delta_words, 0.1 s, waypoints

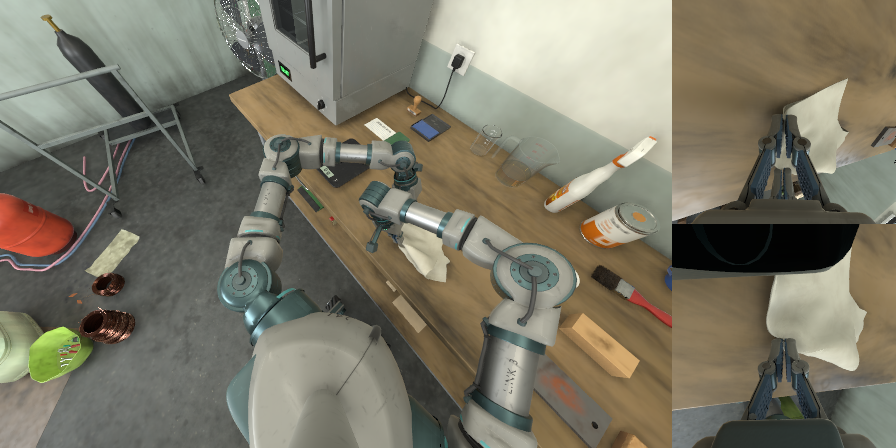R 196 653 283, 45 89 -11, 75 -44 -49, 2. L 253 651 374, 35 89 -31, 74 -46 -49, 3. Base. Camera 1588, 0 89 46, 100 0 0

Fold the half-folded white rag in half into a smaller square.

R left 8 down 6 away 5 tipaway 1 close 2 L left 9 down 6 away 5 tipaway 1 tipleft 1 open 2 B500501500
